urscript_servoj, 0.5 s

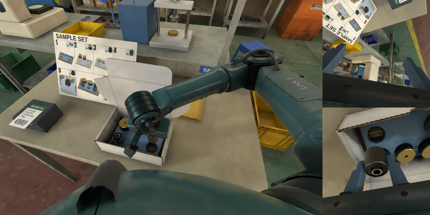R joints 77 26 -96 121 -119 97 -52, 367 -76 112, 25 -15 -96, 52 86 1, 40. L joints 119 46 -89 94 -104 93 -119, 562 264 456, 60 18 -78, -27 96 1, 110. Torso joints 445. Base. Head -17 49. Camera 104 -23 550, 63 -20 -75, -30 -96 0
servoj([1.3519, 0.4470, -1.6733, 2.1187, -2.0808, 1.6858, -0.9126]) # right
rq_move(162) # right
servoj([2.0705, 0.8019, -1.5518, 1.6474, -1.8074, 1.6169, -2.0740]) # left
rq_move(0) # left
set_torso([0.445])
set_base([0.000, 0.000, 0.0000])
set_head([-0.3008, 0.8486])

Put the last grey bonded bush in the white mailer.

servoj([1.2750, 0.3949, -1.7472, 2.0362, -2.1834, 1.6243, -0.8935]) # right
rq_move(186) # right
servoj([2.0701, 0.8028, -1.5519, 1.6492, -1.8078, 1.6163, -2.0731]) # left
set_base([0.000, 0.000, -0.0004])
